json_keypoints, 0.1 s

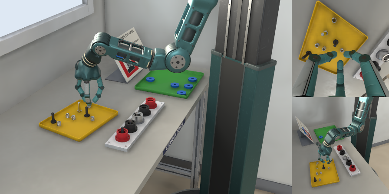R 403 -278 908, 0 1 -100, -38 92 1, 21, tips 0 -19 152, 16 10 153, -16 9 152. Base. Camera 1043 892 1576, -55 -71 -45, -79 61 1
{"arm": {"points": [403.6, -279.0, 1027.7, 411.4, -296.9, 907.5, 395.5, -258.7, 907.9], "thumb": [0.0, -19.1, 152.5], "index": [16.5, 9.5, 153.1], "middle": [-16.2, 9.4, 152.1]}, "base": [0.0, 0.0, 0.000]}

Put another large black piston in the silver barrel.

{"arm": {"points": [404.8, -301.1, 1016.7, 412.5, -320.3, 896.7, 397.0, -281.8, 896.7], "thumb": [0.0, -19.2, 152.5], "index": [16.3, 9.5, 153.0], "middle": [-16.3, 9.4, 152.1]}, "base": [0.1, 0.0, 0.000]}
